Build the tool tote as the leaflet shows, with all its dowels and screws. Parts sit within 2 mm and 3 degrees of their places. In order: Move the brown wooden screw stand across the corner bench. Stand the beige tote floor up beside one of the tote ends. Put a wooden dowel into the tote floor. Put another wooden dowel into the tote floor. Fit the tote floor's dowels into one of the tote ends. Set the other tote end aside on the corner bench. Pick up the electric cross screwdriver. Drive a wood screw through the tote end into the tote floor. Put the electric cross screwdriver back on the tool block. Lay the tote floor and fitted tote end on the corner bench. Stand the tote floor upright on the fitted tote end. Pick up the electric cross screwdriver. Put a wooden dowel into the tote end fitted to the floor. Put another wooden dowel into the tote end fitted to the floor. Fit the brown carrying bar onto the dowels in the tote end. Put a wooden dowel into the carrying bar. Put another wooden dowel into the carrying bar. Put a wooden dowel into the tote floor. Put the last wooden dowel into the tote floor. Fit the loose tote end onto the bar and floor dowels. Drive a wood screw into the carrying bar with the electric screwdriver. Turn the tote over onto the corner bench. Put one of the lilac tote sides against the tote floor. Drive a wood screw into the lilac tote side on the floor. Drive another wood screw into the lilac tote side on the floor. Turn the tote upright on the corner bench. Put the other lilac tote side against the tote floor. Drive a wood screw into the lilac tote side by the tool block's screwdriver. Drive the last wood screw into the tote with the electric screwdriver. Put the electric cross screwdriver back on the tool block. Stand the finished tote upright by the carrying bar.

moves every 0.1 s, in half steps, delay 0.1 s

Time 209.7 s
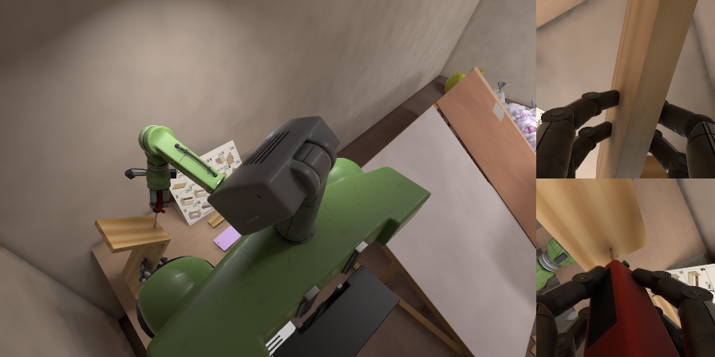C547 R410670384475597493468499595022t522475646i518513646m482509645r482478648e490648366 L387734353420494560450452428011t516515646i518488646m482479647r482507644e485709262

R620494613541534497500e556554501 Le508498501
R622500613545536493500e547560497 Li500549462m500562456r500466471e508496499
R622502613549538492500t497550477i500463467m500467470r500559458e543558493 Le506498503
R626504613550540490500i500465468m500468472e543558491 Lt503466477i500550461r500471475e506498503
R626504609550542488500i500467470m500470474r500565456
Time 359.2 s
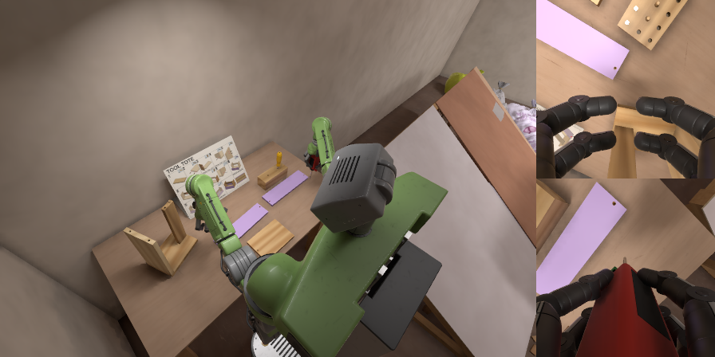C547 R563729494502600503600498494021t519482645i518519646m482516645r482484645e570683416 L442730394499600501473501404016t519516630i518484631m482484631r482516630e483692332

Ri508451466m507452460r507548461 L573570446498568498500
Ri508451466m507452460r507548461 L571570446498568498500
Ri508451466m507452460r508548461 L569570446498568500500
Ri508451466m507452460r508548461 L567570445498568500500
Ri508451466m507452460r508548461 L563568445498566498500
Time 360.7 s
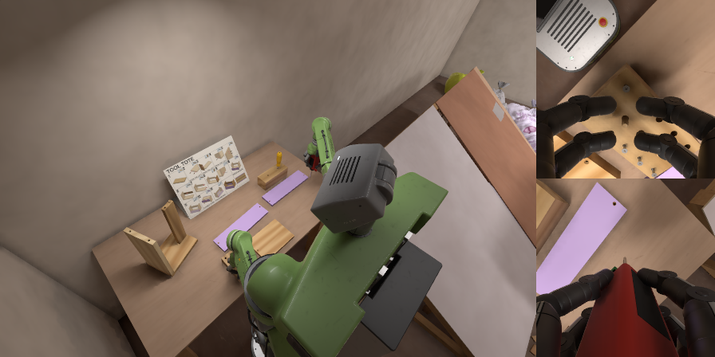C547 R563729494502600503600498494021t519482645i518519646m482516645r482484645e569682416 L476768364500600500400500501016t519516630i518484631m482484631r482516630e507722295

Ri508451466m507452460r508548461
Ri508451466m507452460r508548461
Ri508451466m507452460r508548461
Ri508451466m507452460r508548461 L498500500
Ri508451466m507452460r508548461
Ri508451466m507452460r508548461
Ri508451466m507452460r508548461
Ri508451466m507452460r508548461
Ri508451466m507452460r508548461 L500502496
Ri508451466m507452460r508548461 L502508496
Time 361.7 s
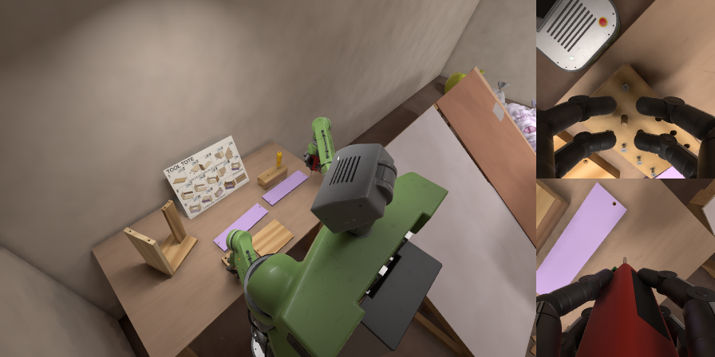C547 R563729494502600503600498494021t519482645i518519646m482516645r482484645e569682416 L476768364500600500400500501016t519516630i518484631m482484631r482516630e507722295

Ri508451466m507452460r508548461 L502516498
Ri508451466m507452460r508548461 L502522498
Ri508451466m507452460r508548461 L500524498
Ri508451466m507452460r508548461 L500524498
Ri508451466m507452460r508548461 L500520498
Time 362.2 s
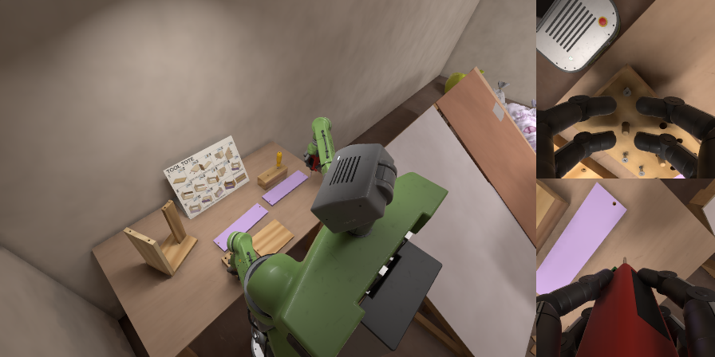C547 R563729494502600503600498494021t519482645i518519646m482516645r482484645e569682416 L476773364500600500400500501016t519516630i518484631m482484631r482516630e507724294

Ri508451466m507452460r508548461 L500514496
Ri508451466m507452460r508548461
Ri508451466m507452460r508548461
Ri508451466m507452460r508548461
Ri508451466m507452460r508548461
Ri508451466m507452460r508548461
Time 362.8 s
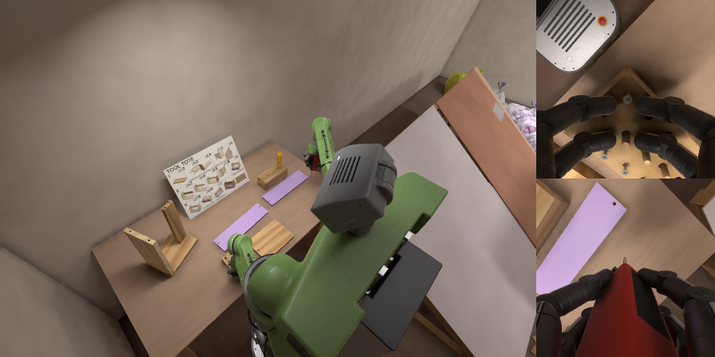C547 R563729494502600503600498494021t519482645i518519646m482516645r482484645e569682416 L477776364500600500400500501016t519516630i518484631m482484631r482516630e507725294

Ri508451466m507452460r508548461 L498498498494500501500
Ri508451466m507452460r508548461 L498498500486500500500
Ri508451466m507452460r508548461 L500496500482500500500
Ri508451466m507452460r508548461 L500496500482500500500
Ri508451466m507452460r508548461 L500496498486500500500
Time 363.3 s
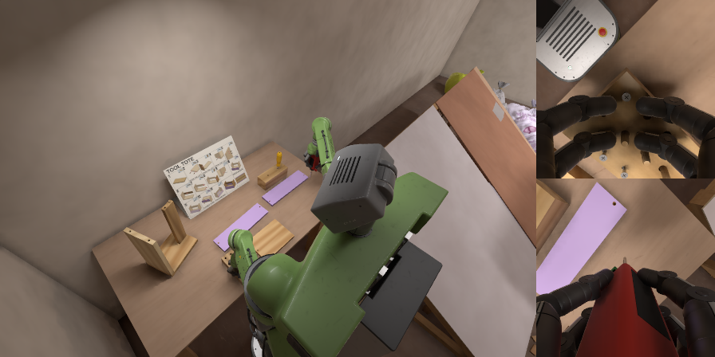C547 R563729494502600504600498494021t519482645i518519646m482516645r482484645e569682416 L476775364500600490400500501016t519516630i518484631m482484631r482516630e505724298

Ri508451466m507452460r508548461 L500498498494500501500
Ri508451466m507452460r508548461
Ri508451466m507452460r508548461
Ri508451466m507452460r508548461 Lt500499500i500501500m500501500r500499500
Ri508451466m507452460r508548461 Lt500495500i500505500m500505500r500496500
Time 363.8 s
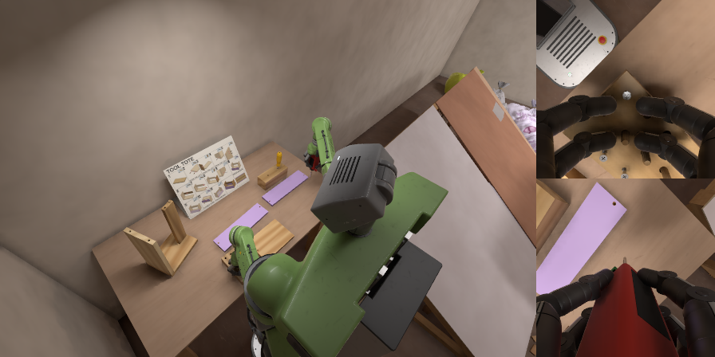C547 R563729494502600504600498494021t519482645i518519646m482516645r482484645e569682416 L476775364499599486400499501016t519516630i518484631m482484631r482516630e504722301

Ri508451466m507452460r508548461
Ri508451466m507452460r508548461 Li500505500m500505500r500496500
Ri508451466m507452460r508548461 Lt500497500i500505500m500505500r500495500
Ri508451466m507452460r508548461 Lt500497500i500505500m500505500
Ri508451466m507452460r508548461 Lt500497500i500505500m500501500r500500501
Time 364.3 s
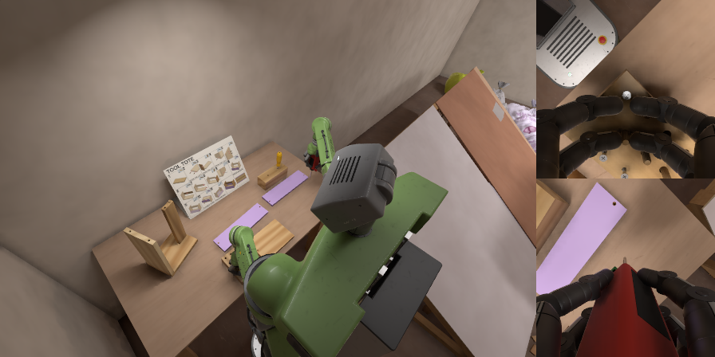C547 R563729494502600503600498494021t519482645i518519646m482516645r482484645e569682416 L476775364499599486400499501005t519511630i518490631m482489631r482512630e504722301

Ri508451466m507452460r508548461 Lt500496500i500505500m500500499r500501500
Ri508451466m507452460r508548461 L498500496t500499500i500500499
Ri508451466m507452460r508548461 Lt500500499i500503498m500505498r500495498
Ri508451466m507452460r508548461 Lt500499498i500505497m500507497r500493497
Ri508451466m507452460r508548461 Li500505497m500507497r500493497
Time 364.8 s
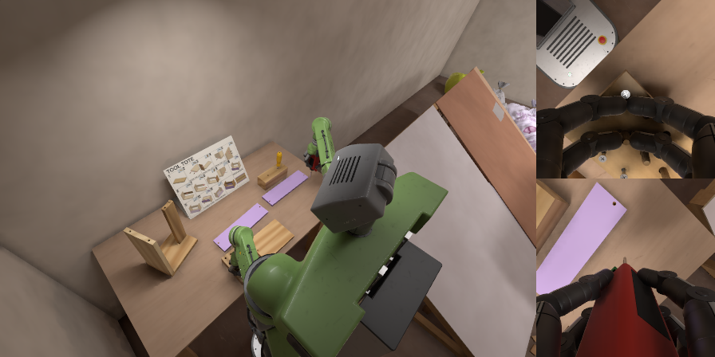C547 R563729494502600503600498494021t519482645i518519646m482516645r482484645e569682416 L476775364499599486400499501000t519508630i518493631m482490631r482512631e504723301

Ri508451466m507452460r508548461
Ri508451466m507452460r508548461
Ri508451466m507452460r508548461
Ri508451466m507452460r508548461
Ri508451466m507452460r508548461
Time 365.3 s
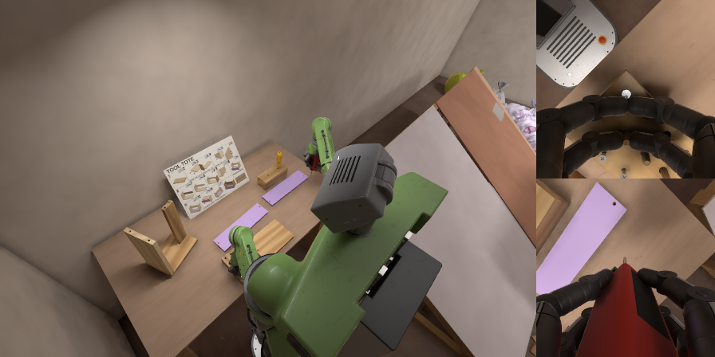C547 R563729494502600503600498494021t519482645i518519646m482516645r482484645e569682416 L476775364499599486400499501000t519508630i518495630m482491631r482511631e504723301

Ri508451466m507452460r508548461
Ri508451466m507452460r508548461
Ri508451466m507452460r508548461
Ri508451466m507452460r508548461
Ri508451466m507452460r508548461 L500496498
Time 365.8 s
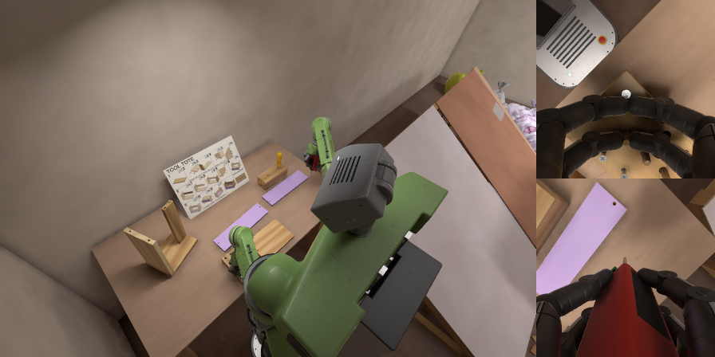C547 R563729494502600503600498494021t519482645i518519646m482516645r482484645e569682416 L476775364499599486400499501000t519508630i518495630m482491631r482511631e504723301

Ri508451466m507452460r508548461 L500490498
Ri508451466m507452460r508548461 L500480498
Ri508451466m507452460r508548461 L498470498
Ri508451466m507452460r508548461 L496458502
Ri508451466m507452460r508548461 L489444509502500500500
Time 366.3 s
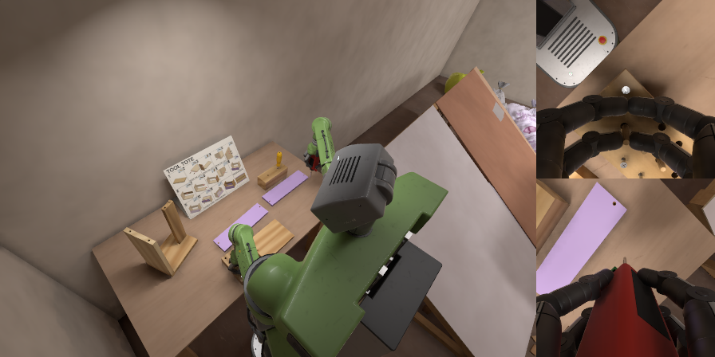C547 R563729494502600503600498494021t519482645i518519646m482516645r482484645e569682416 L476771364499599486400499501000t519508630i518495630m482491631r482511631e504721301

Ri508451466m507452460r508548461 L475428521504502500500
Ri508451466m507452460r508548461 L462420534506504503500
Ri508451466m507452460r508548461 L450418547506506503500
Ri508451466m507452460r508548461 L439420553508508503500
Ri508451466m507452460r508548461 L431424556507508505500
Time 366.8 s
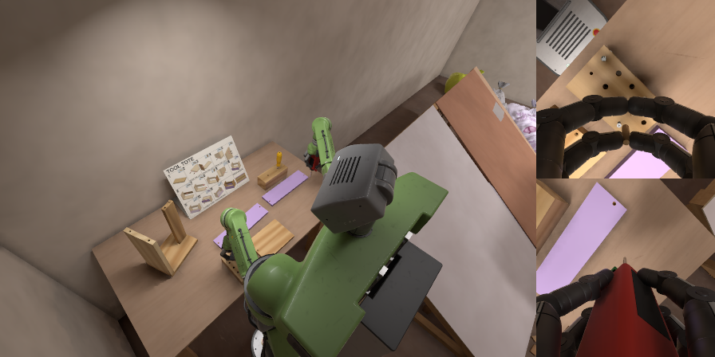C547 R563729494502600504600498494021t519482645i518519646m482516645r482484645e569682416 L467752373497599490400498504000t519508630i518495630m482491631r482511631e500711310

Ri508451466m507452460r508548461 L425426558507508505500
Ri508451466m507452460r508548461 L423428553507510505500
Ri508451466m507452460r508548461 L420426549507510505500
Ri508451466m507452460r508548461 L418424545505510505500
Ri508451466m507452460r508548461 L418422543504510504500
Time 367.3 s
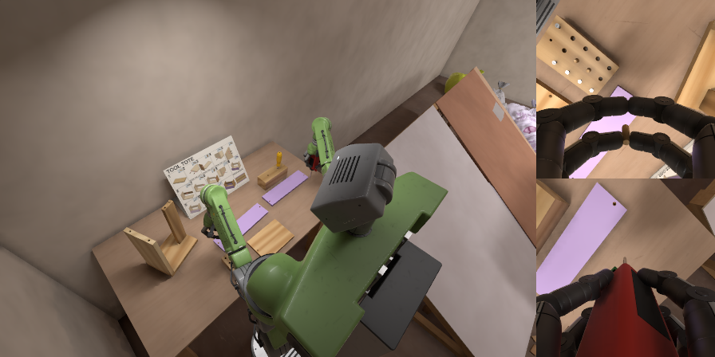C547 R563729494502600504600498494021t519482645i518519646m482516645r482484645e569682416 L447733388494600496401495512000t519508630i518495630m482491631r482511631e489699326

Ri508451466m507452460r508548461 L417420539502510502500
Ri508451466m507452460r508548461 L415422534502510502500
Ri508451466m507452460r508548461 L416422528500512502500
Ri508451466m507452460r508548461e500500504 L417424520498512502500e443418544
Ri508451466m507452460r508548461 L416424512498512502500
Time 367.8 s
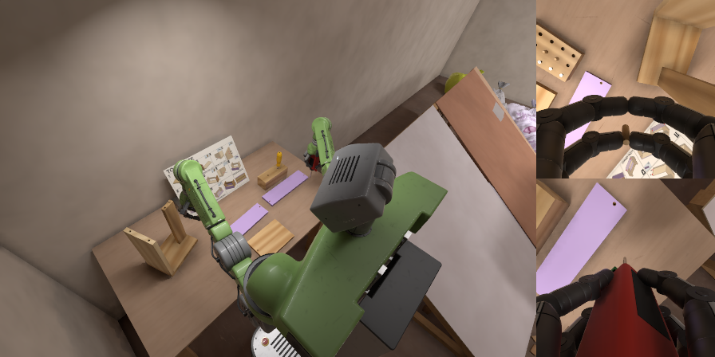C547 R563729494502600504600498494021t519482645i518519646m482516645r482484645e570682416 L427715397493600496402494520000t519508630i518495630m482491631r482511631e474681341

Ri508451466m507452460r508548461 L415428506496514502500
Ri508451466m507452460r508548461 L414442498494516499500
Ri508451466m507452460r508548461 L415456490494516499500
Ri508451466m507452460r508548461 L423488483494514499500
Ri508451466m507452460r508548461 L440514481494512499500
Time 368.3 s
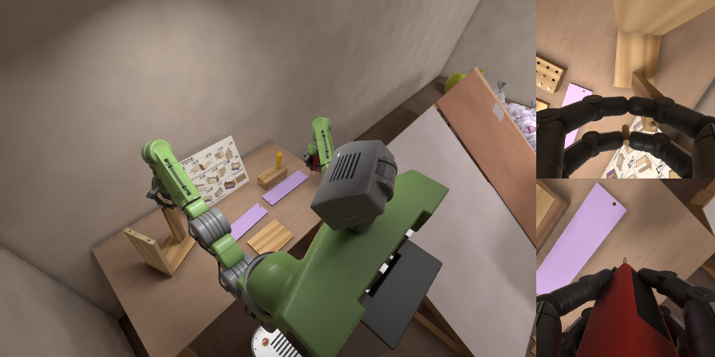C547 R563729494502600504600498494021t519482645i518519646m482516645r482484645e570683416 L403698398494599491406498534000t519508630i518495630m482491631r482511631e458662350

Ri508451466m507452460r508548461 L460530483494510499500
Ri508451466m507452460r508548461 L477528487
Ri508451466m507452460r508548461 L493518493
Ri508451466m507452460r508548461 L500506496
Ri508451466m507452460r508548461
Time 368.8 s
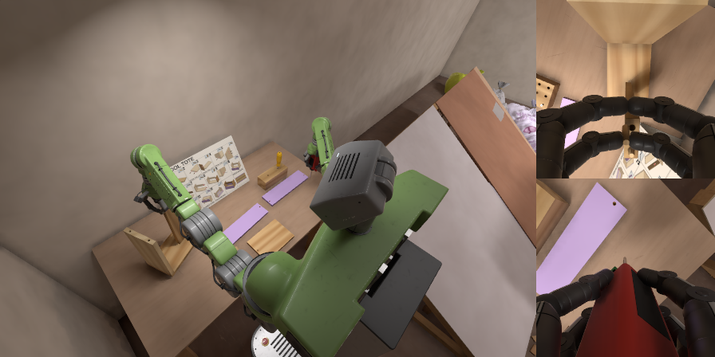C547 R563729494502600504600498494021t519482645i518519646m482516645r482484645e570683416 L395704396495599487408500539000t519508630i518495630m482491631r482511631e452665351

Ri508451466m507452460r508548461
Ri508451466m507452460r508548461
Ri508451466m507452460r508548461
Ri508451466m507452460r508548461
Ri508451466m507452460r508548461
Ri508451466m507452460r508548461
Ri508451466m507452460r508548461
Ri508451466m507452460r508548461
Ri508451466m507452460r508548461 L501500494
Ri508451466m507452460r508548461 L498500496
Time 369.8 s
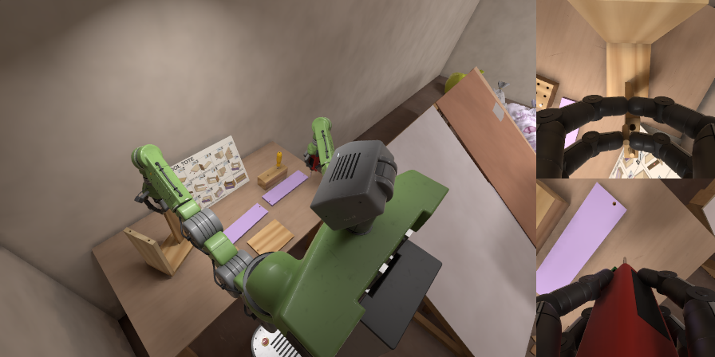C547 R563729494502600503600498494021t519482645i518519646m482516645r482484645e570683416 L396704396494599487408500539000t519508630i518495630m482491631r482511631e452666351

Ri508451466m507452460r508548461 L496500498500502498500
Ri508451466m507452460r508548461 L494502499
Ri508451466m507452460r508548461 L494502501
Ri508451466m507452460r508548461 L496502502
Ri508451466m507452460r508548461
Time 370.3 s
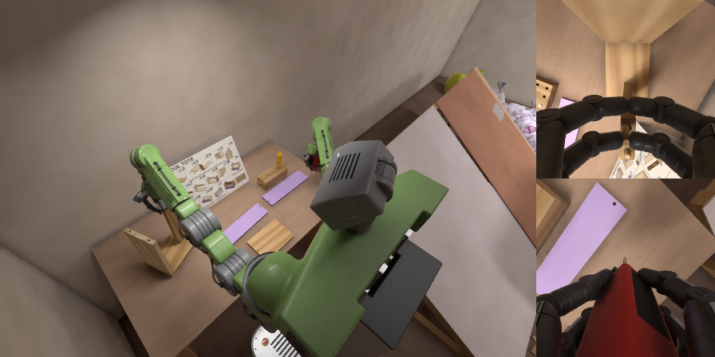C547 R563729494502600504600498494021t519482645i518519646m482516645r482484645e570683416 L394705397495599487408501540000t519508630i518495630m482491631r482511631e451665352

Ri508451466m507452460r508548461
Ri508451466m507452460r508548461
Ri508451466m507452460r508548461
Ri508451466m507452460r508548461 L502500496
Ri508451466m507452460r508548461 L502504498500498502500
Ri508451466m507452460r508548461 L502508498
Ri508451466m507452460r508548461 L502510496
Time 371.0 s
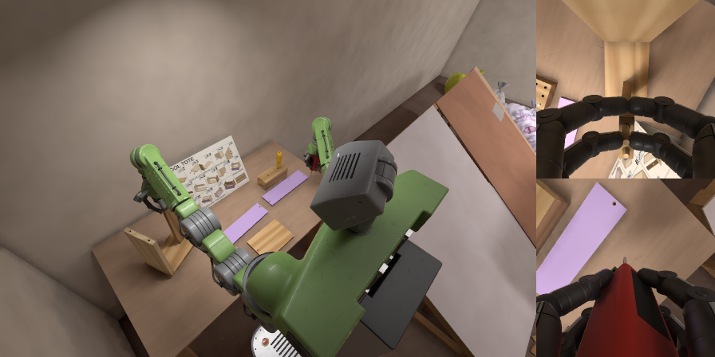C547 R563729494502600503600498494021t519482645i518519646m482516645r482484645e570683416 L394705397495599487408500540000t519508630i518495630m482491631r482511631e450666353

Ri508451466m507452460r508548461 L500506496
Ri508451466m507452460r508548461 L501504494
Ri508451466m507452460r508548461
Ri508451466m507452460r508548461
Ri508451466m507452460r508548461
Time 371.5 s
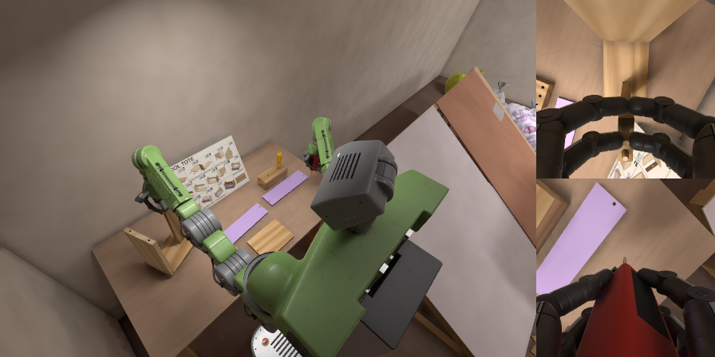C547 R563729494502600503600498494021t519482645i518519646m482516645r482484645e570683416 L394707398494599487408500539000t519508630i518495630m482491630r482510630e451667353

Ri508451466m507452460r508548461 Lt500500499i500501498m500504498r500496498
Ri508451466m507452460r508548461 Lt500503500i500496500m500499499r500500499
Ri508451466m507452460r508548461 Lt500507501i500491501m500494500r500504500
Ri508451466m507452460r508548461 Lt500507501i500490501m500493500r500505500
Ri508451466m507452460r508548461 Li500492501m500493501r500505501
Ri508451466m507452460r508548461 Lm500497501
Ri508451466m507452460r508548461 Lr500501500
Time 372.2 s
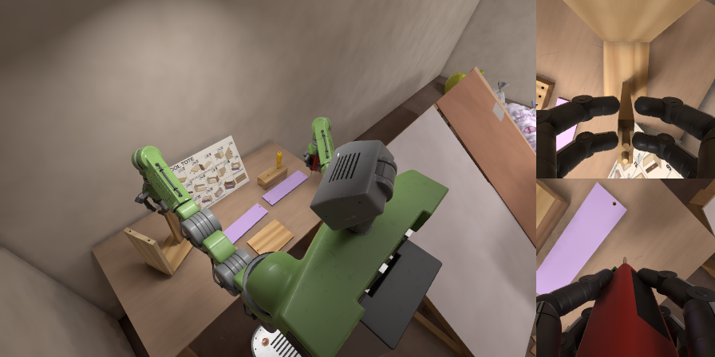C547 R563729494502600503600498494021t519482645i518519646m482516645r482484645e570683416 L394707397494599487408500539012t519515630i518487630m482486630r482514630e451668353

Ri508451466m507452460r508548461
Ri508451466m507452460r508548461 L502496496502500500500
Ri508451466m507452460r508548461 L500496496504500498500
Ri508451466m507452460r508548461 L501490494508500497500
Ri508451466m507452460r508548461 L501484494515500494500
Ri508451466m507452460r508548461 L501482494517500492500
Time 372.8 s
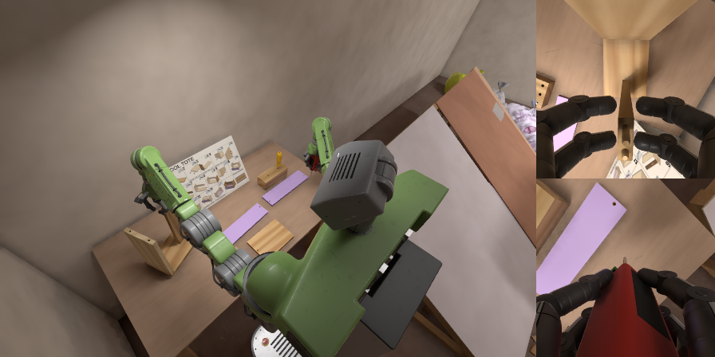C547 R563729494502600503600498494021t519482645i518519646m482516645r482484645e570683416 L394706398495599490408499539016t519516630i518484631m482484631r482516630e450667352

Ri508451466m507452460r508548461 L499484494515500492500
Ri508451466m507452460r508548461 L501488494511500495500
Ri508451466m507452460r508548461
Ri508451466m507452460r508548461
Ri508451466m507452460r508548461
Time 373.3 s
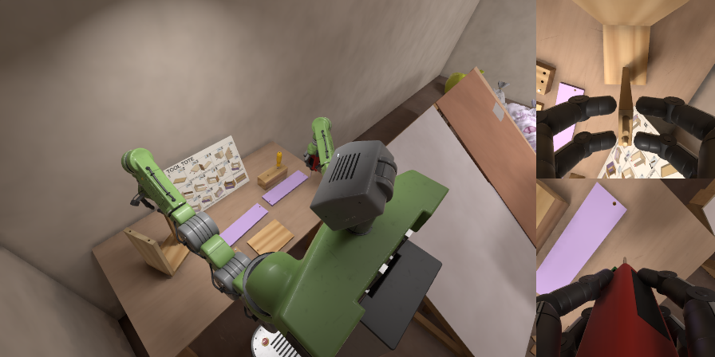C547 R563729494502600504600498494021t519482645i518519646m482516645r482484645e570683416 L394703398500600501408500539016t519516630i518484631m482484631r482516630e449666348

Ri508451466m507452460r508548461 Lt500499500i500501500m500501500
Ri508451466m507452460r508548461 Lt500495500i500505500m500505500r500495500
Ri508451466m507452460r508548461
Ri508451466m507452460r508548461 Lt500496500i500505500m500505500
Ri508451466m507452460r508548461 Lt500497500i500505500m500505499r500495500
Ri508451466m507452460r508548461 Lt500497500i500505500m500505499r500495500
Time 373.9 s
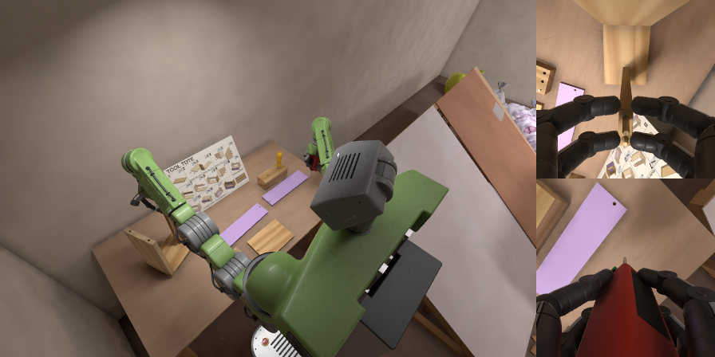C547 R563729494502600504600498494021t519482645i518519646m482516645r482484645e570683416 L394703398500600501408500539007t519511630i518489631m482488631r482512630e449666348

Ri508451466m507452460r508548461 Lt500497500i500505500m500505500r500495500
Ri508451466m507452460r508548461 Lt500497500i500505500m500505500r500495500
Ri508451466m507452460r508548461 Lt500496500
Ri508451466m507452460r508548461 L500500496t500498500i500501499m500501499r500499499
Ri508451466m507452460r508548461 Lt500494496i500510493m500510493r500490493
Ri508451466m507452460r508548461 L500498496500502500500t500487490i500522483m500522484r500478484
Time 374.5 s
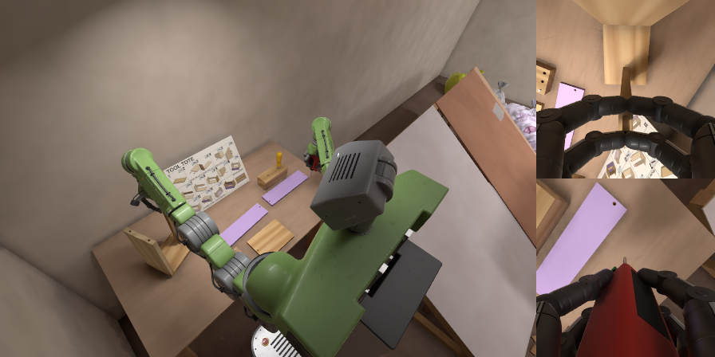C547 R563729494502600503600498494021t519482645i518519646m482516645r482484645e570683416 L394703398500600501408500539000t519507631i518494632m482494631r482507631e449666348

Ri508451466m507452460r508548461 L500498496t500480483i500530472m500530473r500470473
Ri508451466m507452460r508548461 Lt499479482i500531471m500531471r500469471
Ri508451466m507452460r508548461 Lt499480483i500530472m500530472r500470472
Ri508451466m507452460r508548461
Ri508451466m507452460r508548461
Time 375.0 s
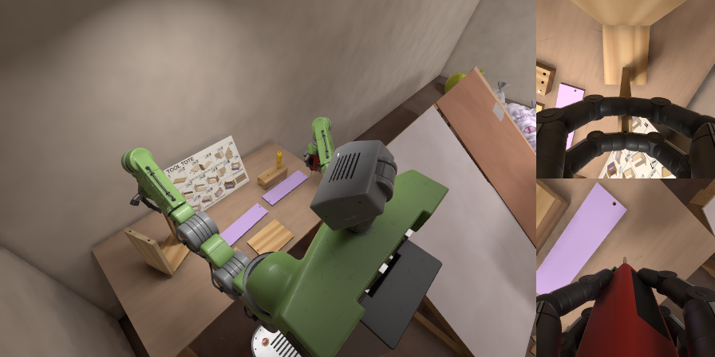C547 R563729494502600503600498494021t519482645i518519646m482516645r482484645e570683416 L394703398500600500408500540000t518505629i518496629m482495630r482505630e449666349

Ri508451466m507452460r508548461
Ri508451466m507452460r508548461 L501504494
Ri508451466m507452460r508548461 L503510494
Ri508451466m507452460r508548461 L503518494
Ri508451466m507452460r508548461 L502520496
Ri508451466m507452460r508548461 L502528496
Ri508451466m507452460r508548461 L500534496
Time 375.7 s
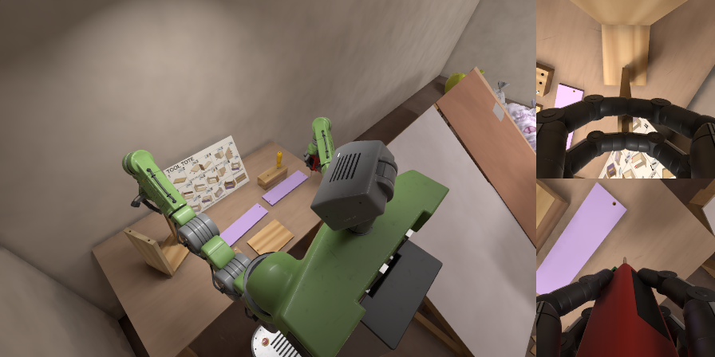C547 R563729494502600504600498494021t519482645i518519646m482516645r482484645e570683416 L394705398499600501408499540000t518505629i518496629m482496629r482505630e449668348

Ri508451466m507452460r508548461 L500540496m500530473
Ri508451466m507452460r508548461 L500544496496500498500r500470473
Ri508451466m507452460r508548461 L500550496m500530474
Ri508451466m507452460r508548461 L500554496
Ri508451466m507452460r508548461 L500556496r500469475
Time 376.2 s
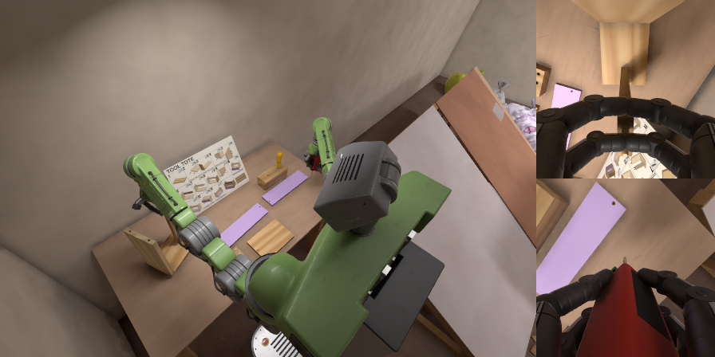C547 R563729493502600504600499494021t519482645i518519646m482516645r482484645e569683416 L394708398499600503408498540000t518505629i518496629m482495628r482506628e449671348

Ri508451466m507452460r508548461 L500554496m500530476r500469476
Ri508451466m507452460r508548461 L500552496
Ri508451466m507452460r508548461 Lm500530477
Ri508451466m507452460r508548461
Ri509451466m507452460r508548461
Ri509451466m507452460r508548461
